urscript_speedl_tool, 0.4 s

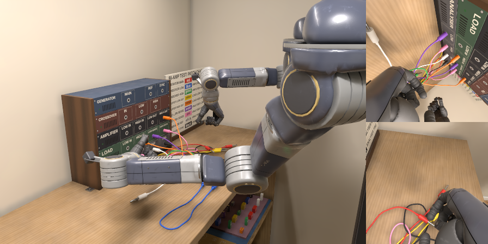R 82 362 1168, -44 89 13, 74 28 61, 12, tips 17 28 106, 18 66 107, 6 43 74, -10 41 65, -21 39 59. L -108 320 854, 32 -41 85, 0 -90 -43, 11, tips 18 -28 106, 17 -66 108, 7 -43 75, -10 -40 66, -21 -39 59. Base. Camera 1311, 0 28 96, 100 1 0

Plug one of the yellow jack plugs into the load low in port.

speedl(in_tool([-0.107, 0.091, 0.089, -0.59, 0.04, 0.07]), a=5) # right
rq_move(224) # right
set_thumb([0.000, 0.000, 0.000]) # right
set_index([0.000, 0.000, 0.000]) # right
set_middle([0.000, 0.000, 0.000]) # right
set_ring([0.000, 0.000, 0.000]) # right
set_little([0.000, 0.000, 0.000]) # right
speedl(in_tool([0.000, 0.000, 0.000, 0.00, 0.00, 0.00]), a=5) # left
rq_move(224) # left
set_thumb([0.000, 0.000, 0.000]) # left
set_index([0.000, 0.000, 0.000]) # left
set_middle([0.000, 0.000, 0.000]) # left
set_ring([0.000, 0.000, 0.000]) # left
set_little([0.000, 0.000, 0.000]) # left
set_base([0.000, 0.000, 0.000])
